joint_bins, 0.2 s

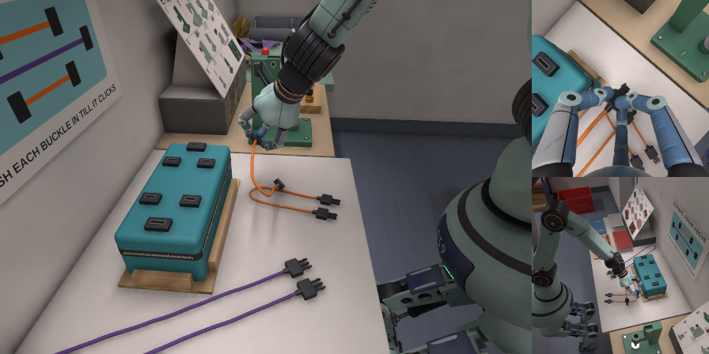R joints 12 10 127 -78 15 -128, 438 -167 134, 40 -37 -84, -91 -25 -32, 12, tips 0 -20 145, -1 1 136, -16 12 145. Torso joints 187. Base. Camera 374 465 499, 6 -79 -61, -100 -7 0

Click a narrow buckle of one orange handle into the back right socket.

133 125 130 127 114 132 0 128 128 128 129 128 128 128 128 128 128 128 128 128
